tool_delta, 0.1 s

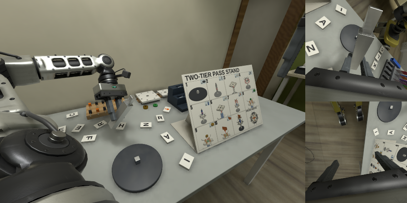R 263 52 160, 0 100 0, -67 0 74, 110. L -128 263 360, 28 78 -56, -58 -33 -74, 25. Base. Head 48 29. Camera 1156, 0 49 87, 100 0 0

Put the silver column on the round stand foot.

R500500500 L538514538491522528490 B500500500
